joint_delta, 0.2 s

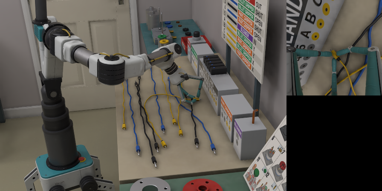R joints 88 80 -88 108 -124 65 59, 605 -457 -8, 52 -23 -82, -76 31 -57, 16, tips 0 -14 167, 14 6 168, -12 7 168. Torso joints 251. Base. Camera -250 -1905 877, 33 83 -45, 91 -40 -6

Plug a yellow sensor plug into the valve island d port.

R500506503504501490500498t500501500i495502501m501500500 B500500500
